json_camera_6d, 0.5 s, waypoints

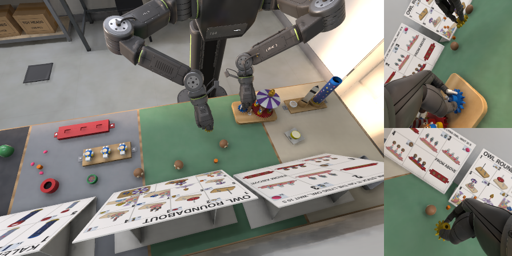R 71 -8 749, 18 46 87, 22 84 -49, 5, tips 13 26 104, 13 51 106, 6 38 55, -8 35 49, -18 34 44. L 239 -99 850, 20 49 85, 0 -86 50, 6, tips 13 -25 104, 13 -49 105, 5 -38 53, -9 -36 47, -18 -35 43. Base. Camera 726, 3 -49 -87
{"right": {"position": [0.071, -0.008, 0.749], "rotation": [0.960, -0.276, -0.047, 0.218, 0.844, -0.491], "gripper": 0.005, "thumb": [0.013, 0.026, 0.104], "index": [0.013, 0.051, 0.106], "middle": [0.006, 0.038, 0.055], "ring": [-0.008, 0.035, 0.049], "little": [-0.018, 0.034, 0.044]}, "left": {"position": [0.239, -0.099, 0.850], "rotation": [-0.979, 0.100, 0.178, 0.003, -0.864, 0.504], "gripper": 0.006, "thumb": [0.013, -0.025, 0.104], "index": [0.013, -0.049, 0.105], "middle": [0.005, -0.038, 0.053], "ring": [-0.009, -0.036, 0.047], "little": [-0.018, -0.035, 0.043]}, "base": [0.000, 0.000, 0.000]}

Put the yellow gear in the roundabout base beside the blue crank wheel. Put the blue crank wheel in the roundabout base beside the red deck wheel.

{"right": {"position": [0.070, -0.009, 0.749], "rotation": [0.960, -0.276, -0.047, 0.218, 0.844, -0.491], "gripper": 0.000, "thumb": [0.013, 0.034, 0.102], "index": [0.014, 0.044, 0.103], "middle": [0.006, 0.038, 0.055], "ring": [-0.008, 0.034, 0.049], "little": [-0.018, 0.034, 0.045]}, "left": {"position": [0.239, -0.098, 0.851], "rotation": [-0.979, 0.100, 0.177, 0.003, -0.863, 0.505], "gripper": 0.006, "thumb": [0.013, -0.024, 0.104], "index": [0.013, -0.050, 0.105], "middle": [0.005, -0.038, 0.052], "ring": [-0.008, -0.035, 0.048], "little": [-0.018, -0.035, 0.043]}, "base": [0.000, 0.000, 0.000]}
